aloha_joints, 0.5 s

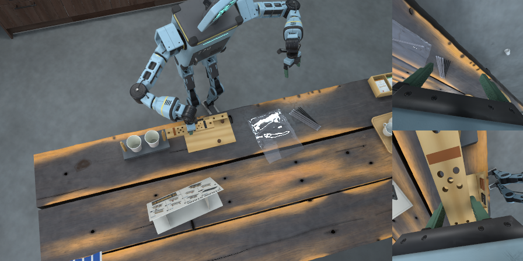R joints 85 62 -67 104 81 -95 -34, 463 -357 963, -1 0 -100, -96 27 1, 56. L joints 65 76 -45 122 67 -86 57, 445 404 997, 33 8 -94, -26 96 -1, 110. Torso joints 470. Base. Camera 1168 -717 2741, -35 20 -92, 50 87 0
[1.138, 1.319, -0.788, 2.131, 1.163, -1.508, 0.993, 1.00, 1.481, 1.077, -1.166, 1.821, 1.410, -1.666, -0.601, 0.51, 0.470, 0.000, 0.000, 0.000]

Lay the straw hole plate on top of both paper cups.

[1.135, 1.317, -0.790, 2.129, 1.161, -1.507, 0.993, 1.00, 1.435, 1.308, -1.145, 1.722, 1.463, -1.589, -0.927, 0.42, 0.471, 0.000, 0.000, 0.000]
